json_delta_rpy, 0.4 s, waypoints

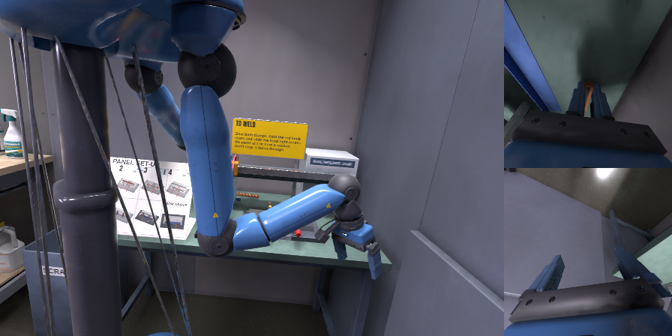R 442 -413 134, 31 -17 -94, 12 98 -14, 94. L 590 508 17, 20 -21 -96, 72 70 0, 16. Base. Camera -176 -703 528, 60 76 -25, 79 -61 8

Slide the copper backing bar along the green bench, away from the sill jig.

{"right": {"position": {"x": -0.6, "y": 0.4, "z": 0.5}}, "left": {"position": {"x": -67.2, "y": 60.9, "z": 0.7}, "rotation": {"roll": 0.1, "pitch": 0.0, "yaw": 0.1}, "grip": 0.00}, "base": {"forward": -0.2, "left": 0.0, "turn_left": 0.0}}
